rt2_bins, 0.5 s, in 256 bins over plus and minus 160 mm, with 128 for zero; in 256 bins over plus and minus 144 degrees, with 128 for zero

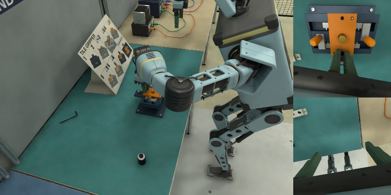R 409 -139 256, 0 0 -100, 0 -100 0, 110. L 487 276 91, 1 0 -100, 22 97 1, 9. Base. Camera 176 1073 880, 26 -66 -70, -95 -30 -7

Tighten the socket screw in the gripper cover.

0 128 128 128 128 128 128 0 128 128 129 128 128 75 255 128 128 128
